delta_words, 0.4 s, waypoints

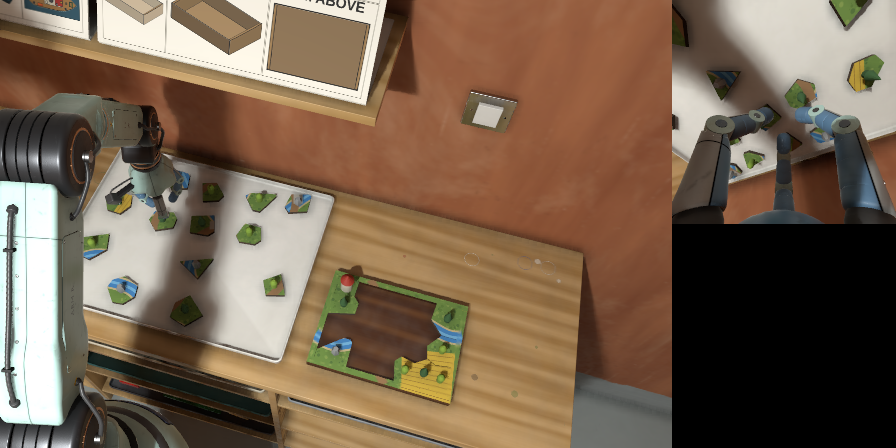R -321 1088 701, 1 100 -1, -30 1 95, 30, tips 0 -23 146, 20 11 146, -20 11 146. Base. Camera 1200, 4 85 52, 100 -4 0

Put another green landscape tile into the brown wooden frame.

R left 120 down 22 away 57 ccw 5 tipleft 1 open 1t500500501i500501500m499500500 B500500500
